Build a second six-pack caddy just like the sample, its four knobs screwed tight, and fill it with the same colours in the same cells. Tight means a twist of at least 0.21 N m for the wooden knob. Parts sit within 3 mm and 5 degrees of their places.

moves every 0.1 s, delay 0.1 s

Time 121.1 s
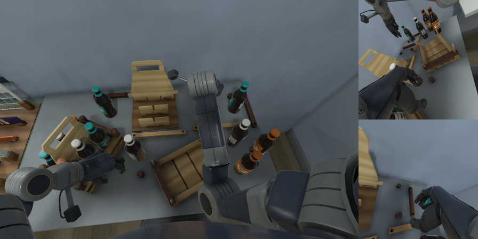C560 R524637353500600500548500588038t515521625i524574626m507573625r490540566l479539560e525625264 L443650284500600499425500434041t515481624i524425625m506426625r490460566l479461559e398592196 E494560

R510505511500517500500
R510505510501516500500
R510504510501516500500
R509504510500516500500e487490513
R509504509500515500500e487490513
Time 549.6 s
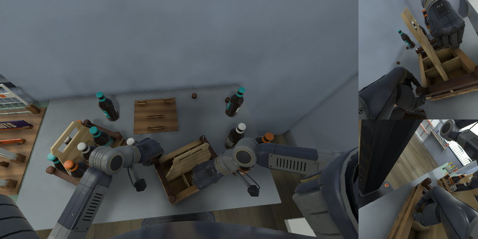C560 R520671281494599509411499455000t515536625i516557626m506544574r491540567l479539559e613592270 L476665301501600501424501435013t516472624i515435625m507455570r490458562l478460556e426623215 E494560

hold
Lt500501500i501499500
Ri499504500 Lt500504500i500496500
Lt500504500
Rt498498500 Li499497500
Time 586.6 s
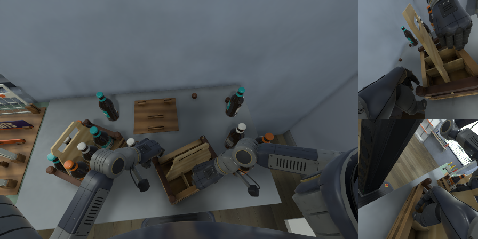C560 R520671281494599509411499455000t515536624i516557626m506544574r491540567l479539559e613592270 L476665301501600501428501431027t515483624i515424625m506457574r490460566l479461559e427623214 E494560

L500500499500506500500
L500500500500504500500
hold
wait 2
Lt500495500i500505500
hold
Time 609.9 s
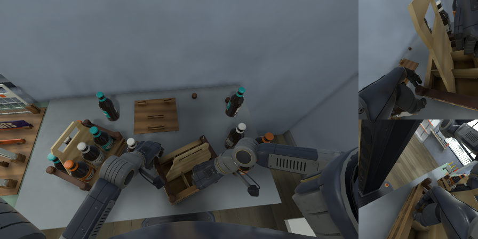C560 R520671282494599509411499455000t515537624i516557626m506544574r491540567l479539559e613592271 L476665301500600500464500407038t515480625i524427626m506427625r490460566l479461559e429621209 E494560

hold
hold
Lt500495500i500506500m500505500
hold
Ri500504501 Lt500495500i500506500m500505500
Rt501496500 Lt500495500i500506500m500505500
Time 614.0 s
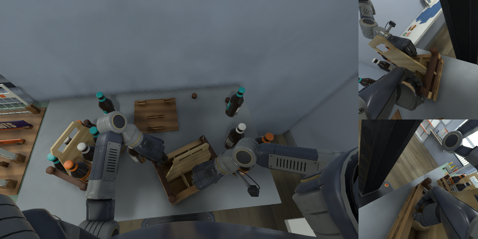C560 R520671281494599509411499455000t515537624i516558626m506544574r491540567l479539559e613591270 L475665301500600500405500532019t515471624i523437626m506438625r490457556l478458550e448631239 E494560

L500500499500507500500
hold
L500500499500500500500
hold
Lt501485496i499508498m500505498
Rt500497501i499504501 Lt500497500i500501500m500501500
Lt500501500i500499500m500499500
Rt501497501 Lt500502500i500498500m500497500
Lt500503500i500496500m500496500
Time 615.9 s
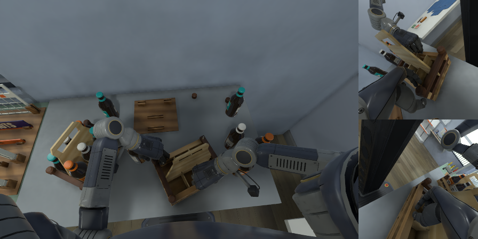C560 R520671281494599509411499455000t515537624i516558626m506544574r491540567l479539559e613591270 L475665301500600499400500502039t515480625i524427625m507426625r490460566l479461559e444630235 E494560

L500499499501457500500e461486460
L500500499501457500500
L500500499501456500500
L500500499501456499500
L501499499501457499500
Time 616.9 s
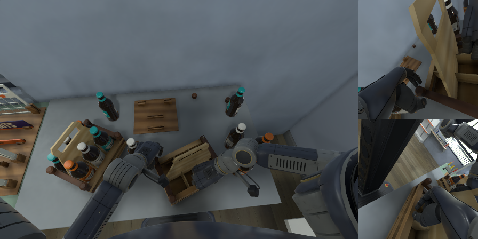C560 R520671281494599509411499455000t515536624i516557625m506544574r491540567l479539559e613592270 L476665301500600500466500406039t515480625i524427625m507426625r490460566l479461559e428621209 E494560

Lt500494500i500504500m500505500
hold
Lt500494500i500504501m500505500
Lt500494500i500504501m500505500
Lt500495500i500505500m500505500
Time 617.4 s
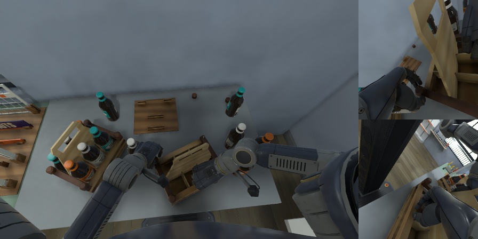C560 R520671281494599509411499455000t515536624i516557625m506544574r491540567l479539559e613592270 L476665301500600500466500406026t515473625i524431626m506433625r490460566l479461559e428621209 E494560

Lt500499500i500507500m500505500
Li500507500m500505500
Lt500495498i499502499m500502499
Lt502481494i498507497m499507497r500500498l500500499
Lt503468488i498512495m499512494r500500497l500500497
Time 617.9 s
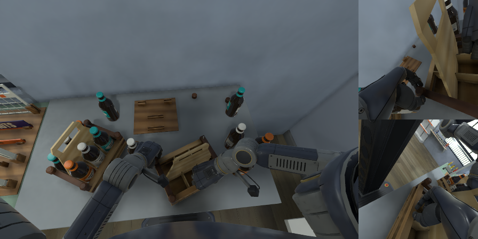C560 R520671281494599509411499455000t515536624i516557625m506544574r491540567l479539559e613592270 L476665301500600500466500406021t515472624i524436625m506436625r490460566l479461559e428621209 E494560

Ri500504501 L500499500500502500500t504464485i498517494m499516493
L500499500500508500500t505466486r500500497l501500497
L501499501500514500500r500500497l501499498
L501499501500516500500l501499498
L501499500500515499500r500500497l500500498
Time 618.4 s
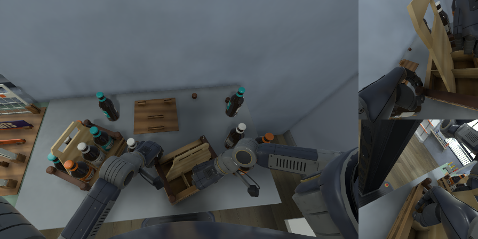C560 R521671281495599509411499455000t515536624i516557625m506544574r491540567l479539559e613592270 L476665301500600500450500414018t515470624i524437625m506437625r490460561l479460555e427621211 E494560

L501499500500515499500
L501499500500516500500r500499497l500500498
L501499500500515500500
Ri499504502 L501499500500515500500
L501499500500515500500m500514493r499499498l500499499
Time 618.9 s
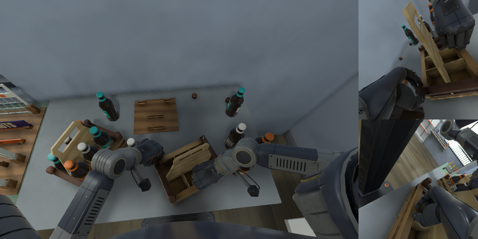C560 R521671281495599509411499455000t515536624i516557626m506544574r491540567l479539559e613592270 L476665301500600500427500431018t515470624i524437625m506438625r490459558l479460553e427623215 E494560

L501499500500516500500
L501500500500516500500
Ri499506501 L501500499500515500500r500498499l500499499
L501499499500515500500
Rt501498500i499507500 L501500499500515500500
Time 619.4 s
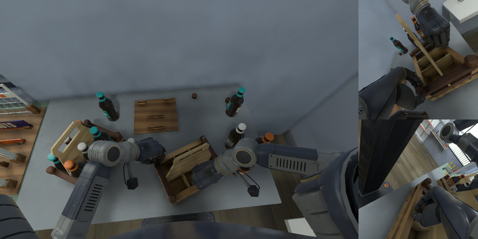C560 R520671281494599509411499455000t515535625i516556626m506544574r491540567l479539559e613592270 L476665301500600500412500453018t515470624i525437625m507437625r490457556l478458551e429625219 E494560

L501500499500515500500
L500500499500515500500
L500500499499516500500
R503509500i499505502 L500500499499516500500
L501499499500515500500
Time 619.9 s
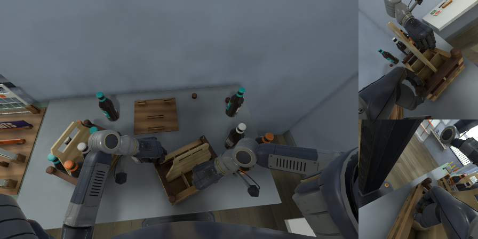C560 R521671281495599509411499455000t515536624i516558625m506544574r491540567l479539559e613592270 L475665301501600500402501481018t515470624i525437625m507437625r490457556l478458551e435628226 E494560

L501499499500515501500
L501500499500515501500
Rt501499502 L501500498500515500500
L500500498500515500500
L500500498499516500500
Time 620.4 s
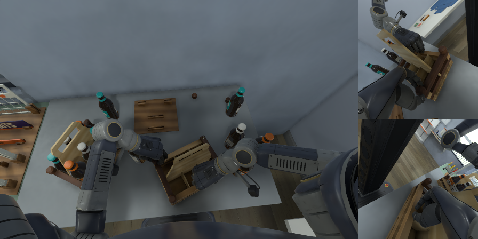C560 R521671281495599509411499455000t515537625i516558626m506544574r491540567l479539559e613591270 L476666301501600501401500512018t515470624i525437625m507437625r490457556l478458551e444630235 E494560

Rt501498501 L500500498499516501500
R502509500t501497500i499504501 L500500498500515501500
L500500498500515500500
R502508500t500496500 L500500499499513500500
hold
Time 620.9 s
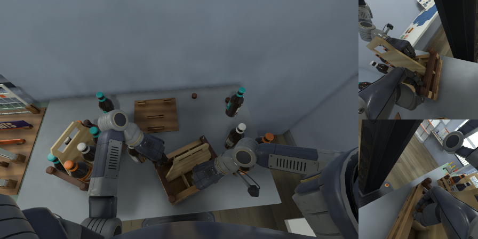C560 R521671281495599509411499455000t515537624i516558626m506544574r491540567l479539559e613591270 L476665301501600500407501538018t515470624i525437625m507438625r490457556l478458551e449630241 E494560

R503509500
L500499498500500501500
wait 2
Rt501497501 L500500499500500500500
Rt501498501
hold
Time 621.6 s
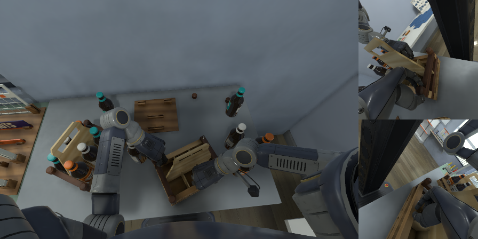C560 R521671281494599509411499455000t515536624i516557625m506544574r491540567l479539559e613591270 L476666301501600500409501541018t515470624i525437625m507438625r490457556l478458551e451630243 E494560

hold
Lt503475491i497512496m499510496
Lt501493498i499503499m500503499
Lt500501500i500499500m500499500
Lt500502500i501498500m500498500
Lt500502500i500497500m500496500
Lt500504500i500496500m500495500
Lt500508499i500492500m500492500r500501502l500501501
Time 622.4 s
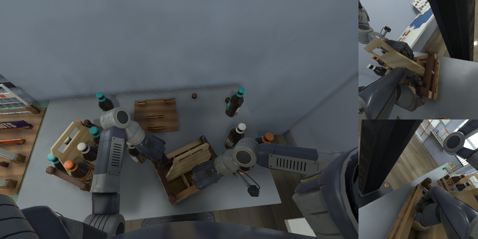C560 R520671281494599509411499455000t515537624i516558626m506544574r491540567l479539559e613591270 L476665301500600500409500541026t515475625i525433625m507433625r490457556l478458551e451630243 E494560

Lt500507500i499494500r500502506l501502505
Lt500503500i499496500r500502504l500502504
Lr500502506l501501506
L500500499500496500500r500501505l500501504
Ri499504501 L499500499500480500500r500501505l501501504
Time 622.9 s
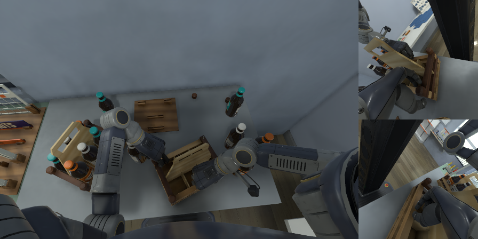C560 R520671281494599509411499455000t515537624i516558626m506544574r491540567l479539559e613591270 L476666301500600500408500540038t515480624i524427625m507427625r490460562l479461557e451630243 E494560

Rt501497501 L499499499500464500500r500500502l500500502
L499499498500458500500r500500501
L500499498500457500500
L500500499501456500500
L500500500501456500500
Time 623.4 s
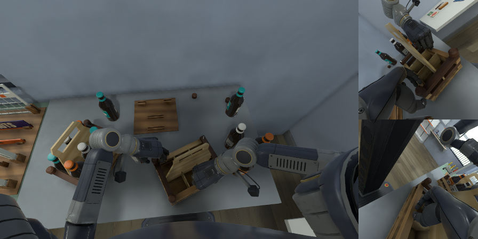C560 R521671281494599509411499455000t515536624i516558625m506544574r491540567l479539559e613591270 L476665301499600499404499473038t515480624i524427625m507427625r490460566l479461560e436629227 E494560

L500500500501456500500
L501500499501456500500
L501500499501457499500
L501499500501461499500
L501499500501477500500
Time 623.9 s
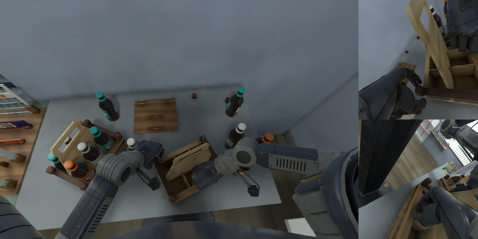C560 R521671282494599509411499455000t515537624i516558625m506544574r491540567l479539559e613592271 L476666301500600500459500409038t515480624i524427625m507427625r490460566l479461560e428621210 E494560

L500499500501492500500
hold
hold
Lt500494500i500505500m500505500
hold
Li500505500m500505500
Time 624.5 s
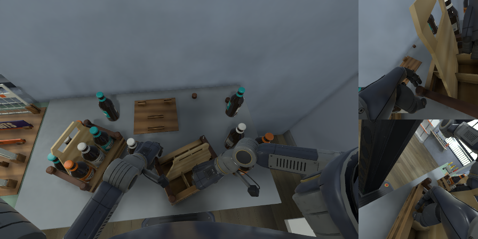C560 R521671281494599509411499455000t515537624i516558625m506544574r491540567l479539559e613592270 L476665301500600501466500406036t515479625i524428625m507428625r490460566l479461560e428621209 E494560

Lt500495500i500505500m500505500
Lt500496500i500505500m500505500
Lt500495500i500505500m500505500
Lt500501500i500506500m499500500
Lt501491498i499504499m499504499l500500499
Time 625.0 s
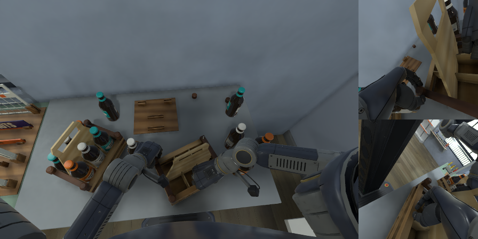C560 R520671281494599509411499455000t515537624i516558625m506544574r491540567l479539559e613592270 L476665301500600501466501406023t515474625i524437626m506435626r490460566l479461560e428621209 E494560

L500501500t502478493i498509497m499509496r500500497l500500497
Lt503469488i498513495m500514494l501500497
Ri499503501 L500500500500502500500t502475492i499511496m500510496r500500497
L500500500500507500500t503475491i498512496m500510496r500500497l501499498
L500500500500513500500m499511495l500500498
Rt501497501 L500500500500515500500t503474490i498512495r500500497l500500498
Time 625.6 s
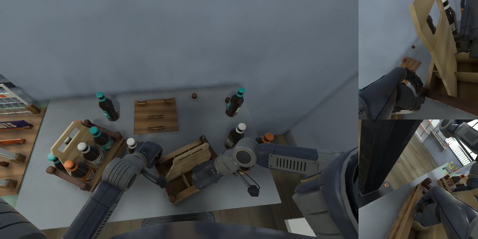C560 R521671281494599509411499455000t515536624i516557626m506544574r491540567l479539559e613592271 L476665301500600500459500409019t515471624i524437625m506437625r490460562l479460556e427621210 E494560

L500500500500515500500i498513495r500500497l500500498
L501500500500515500500t502473490i498514495m500511495l500499498
L501500500500516500500r500499497l500499498
L501500500500516500500l500499498
L501500500500515500500t501476491i498513496m500510496
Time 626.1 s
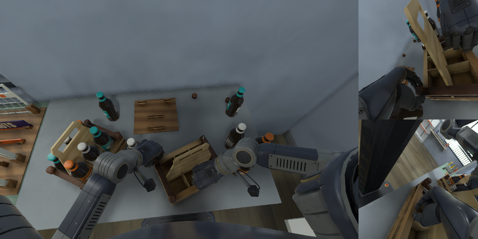C560 R521671281494599509411499455000t515536624i516557626m506544574r491540567l479539559e613591270 L476665301500600500437500423019t516470624i524436625m506437625r490460558l479460553e426622212 E494560

L501500500500515500500r500499499l500499499
L501500501500515500500t502473489i498514495m499511495
L501499500500515500500t503470487i498516494m499513494r499498499
Ri499504501 L501499500500516500500t503468486m499513494
L501499500500516500500
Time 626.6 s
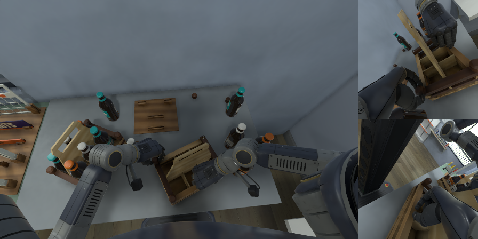C560 R521671281495599509411499455000t515536624i516557626m506544574r491540567l479539559e613591270 L476665301500600500415500447018t515470624i524437625m506437624r490458556l478458551e429625219 E494560

L501499500500515500500i497516494
L501499500500515500500
L501499499500515500500
L501499499499515500500
L501499499499515500500
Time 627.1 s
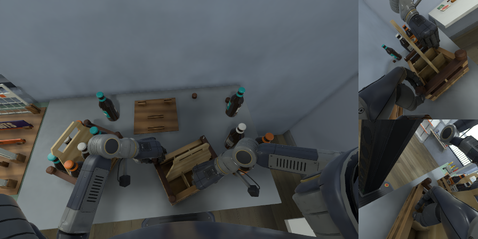C560 R521671281495599509411499455000t515536624i516557626m506544574r491540567l479539559e613591270 L476665301500600501404501473018t515470624i524437625m505437624r490457556l478458551e435628225 E494560

L501499500500515500500
L501499500500516500500
L501499499500516501500
L501499500500515501500
Ri499505501 L501499500500515500500
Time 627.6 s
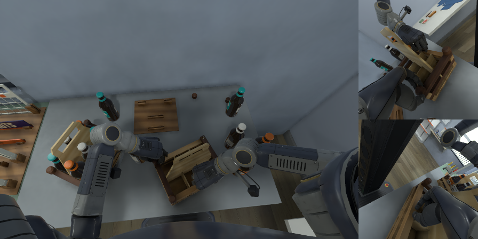C560 R521671281495599509411499455000t515536624i516557626m506544574r491540567l479539559e613591270 L476665301500600500400500503018t515470624i524437625m505438624r490457556l478458551e442630233 E494560

L501499499500515500500
L501499499500515501500t502469487i497517494
L501499499499515501500
L501499499499516501500
L500499499500514501500
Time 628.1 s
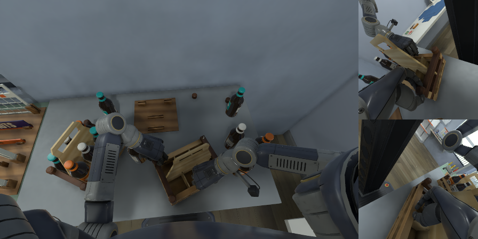C560 R521671281495599509411499455000t515537624i516558625m506544574r491540567l479539559e613591270 L476665301501600500405501531018t515470624i523437625m505438624r490457556l478458551e449630241 E494560

L500499499500508500500
hold
hold
Lt501477492i499512496m500509496
Lt500493498i500504499m500503499
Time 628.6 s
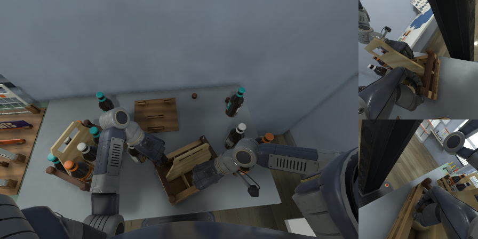C560 R521671281495599509411499455000t515537624i516558625m506544574r491540567l479539559e613591270 L476665301501600500409501541018t515470624i523436625m505438624r490457556l478458551e451630243 E494560

Lt500501500i500499500m500499500
Rt501496501 Lt500502500i499497500m500498500
Lt500502500i499496500m500496500
Ri500504502 Lt500504500i500496500m500495500
L500500500t500508500i500493500m500492500r500502503l500500503
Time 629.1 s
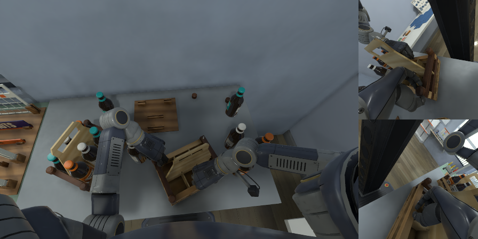C560 R520671281494599509411499455000t515537624i516558626m506544574r491540567l479539559e613591270 L476665301501600500409501541026t515474624i523433625m505434625r490457556l478458551e451630243 E494560

Ri500504501 Lt500506500i501495500m501494500r500502506l500501504
Lt500503500r500501504l501503504
Ri499505501 Lr500500502l501502504
L499500499500496500500i500499500m500499500r500500502l500500503
L499500499500480501500l500500503
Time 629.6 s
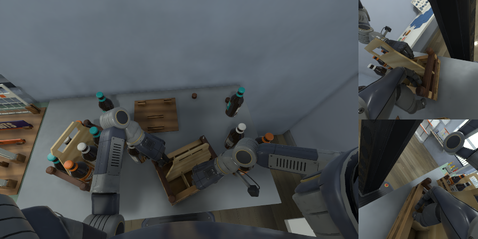C560 R520671281494599509411499455000t515536624i516557626m506544574r491540567l479539559e613591270 L476665301501600500408501540038t515480624i524427625m506428625r490459561l479461556e451630243 E494560

L500500499500464501500r500500502
L499500499500458500500r500500502
L499500499501457499500r500500502l501500501e457490459
Ri500505501 L500500499501457499500r500500502e458486460
L500500499501456500500e466484465
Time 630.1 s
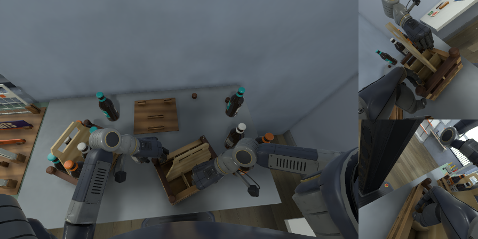C560 R520671281494599509411499455000t515536624i516557626m506544574r491540567l479539559e613591270 L475666301500600500406500465039t515480624i524427625m506427625r490459565l479461559e432627223 E494560

Ri499506500 L500500499500456500500e476485469
L501500499501457500500
Ri499505501 L501500500501457500500
Rt501496501 L501499500501461499500
L501498501501476499500
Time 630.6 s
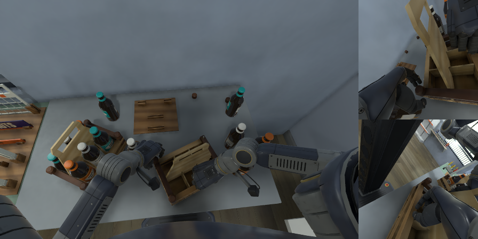C560 R521671282495599509411499455000t515537624i516559625m506544574r491540567l479539559e613591271 L475665301500600499453499412039t515480624i524427625m506427625r490459565l479461559e425622212 E494560

hold
hold
Lt500499500i500501500
Ri500503501 Lt500495500i500505500m500504500
hold
Lt500495500i500505500m500504500
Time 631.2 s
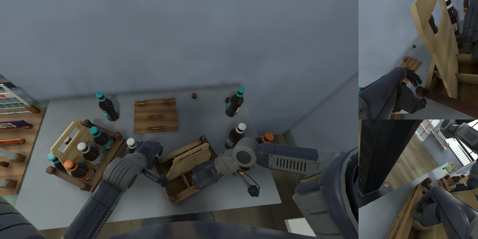C560 R521671281495599509411499455000t515537624i516558625m506544574r491540567l479539559e613591270 L476665301500600500466500406036t515479624i524428625m506428625r490459565l479461559e427621210 E494560

Lt500496500i500505500m500504500
Lt500496500i500505500m500504500
Ri499503502 Lt500501500i500505500m500504501
Li500505500m500504501
Li500501500m500504500
